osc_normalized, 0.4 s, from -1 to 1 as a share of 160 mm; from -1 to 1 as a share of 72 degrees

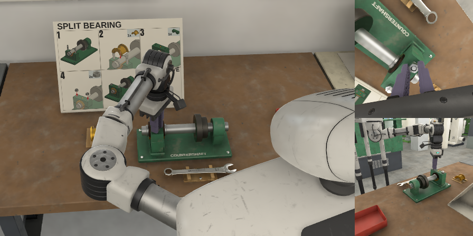R 795 12 1003, 0 0 -100, -63 78 0, 16. Camera -80 343 1908, 67 -30 -68, -39 -92 3

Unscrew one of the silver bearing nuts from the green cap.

[-0.005, 0.000, 0.003, 0.000, -0.001, 0.640, 1.00]
